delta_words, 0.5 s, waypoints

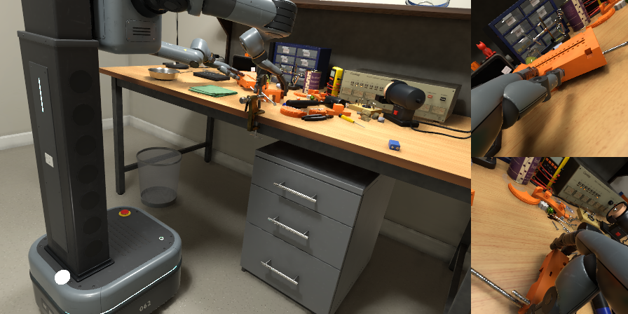R 167 255 1366, 2 100 2, 98 -2 21, 96, tips 23 -8 123, 30 113 119, 6 112 124, -18 105 121. L -17 291 1601, 23 97 11, -77 25 -59, 48, tips 72 -87 86, 34 -146 93, 6 -158 96, -22 -148 93. Camera 1044, 4 38 92, 99 -10 0

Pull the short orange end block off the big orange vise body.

R left 9 down 1 away 56 tipaway 0 close 6t510529502i496480506m498483503r500499500 L left 1 down 12 near 3 tipnear 1 cw 1 tipleft 2 close 16t500500500i500503503m500516517r500500500
